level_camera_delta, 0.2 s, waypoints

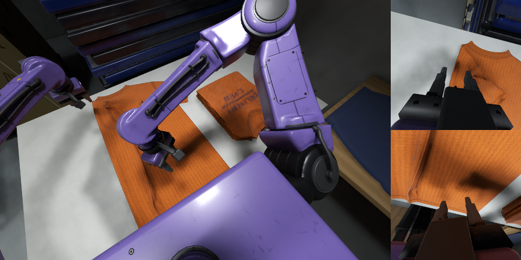R -81 482 153, 25 97 -9, 34 0 94, 44. L -483 473 413, -23 93 30, 80 0 60, 44. Base. Head -32 60. Camera 583, 0 87 50, 100 0 0

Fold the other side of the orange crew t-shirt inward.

R500500500 L500500500500500500500 B500500429
